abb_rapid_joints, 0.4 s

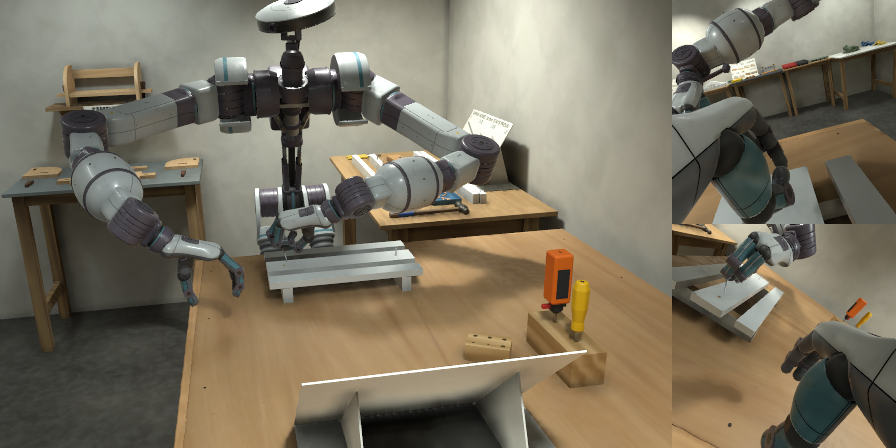R joints 107 55 -99 81 138 -59 -85, 739 -271 880, 0 20 -98, 0 98 20, 80, tips 22 7 153, 30 108 155, 6 108 155. L joints 89 39 -81 108 111 -44 -31, 542 -91 897, -32 -34 -89, -12 94 -31, 0, tips 24 -47 133, 28 -66 136, 9 -56 79. Torso joints 452. Base. Camera 2153 -198 1496, -94 15 -31, 16 99 -3
T_ROB_R: MoveAbsJ [107.3,55.3,-99.0,81.1,138.5,-59.1,-85.1], vmax, fine, tool0;
T_ROB_R: g_MoveTo 80.3;
T_ROB_R: Set_thumb [21.6,7.5,153.4];
T_ROB_R: Set_index [29.9,108.0,154.5];
T_ROB_R: Set_middle [5.9,108.3,154.9];
T_ROB_L: MoveAbsJ [88.6,39.4,-81.1,108.3,111.5,-43.9,-31.3], vmax, fine, tool0;
T_ROB_L: g_MoveTo 0.0;
T_ROB_L: Set_thumb [24.3,-47.5,132.7];
T_ROB_L: Set_index [27.5,-66.4,135.6];
T_ROB_L: Set_middle [8.9,-55.5,79.0];
Set_torso [451.8];
Set_base [0.0,0.0,0.0];

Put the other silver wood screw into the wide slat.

T_ROB_R: g_MoveTo 80.6;
T_ROB_R: Set_thumb [21.6,7.1,153.4];
T_ROB_R: Set_index [29.9,107.7,154.4];
T_ROB_L: MoveAbsJ [80.6,39.5,-74.8,105.9,120.7,-44.0,-42.5], vmax, fine, tool0;
T_ROB_L: Set_thumb [24.8,-50.1,132.0];
T_ROB_L: Set_index [28.5,-60.7,131.7];
T_ROB_L: Set_middle [8.9,-55.6,78.9];
Set_base [0.0,0.1,0.0];
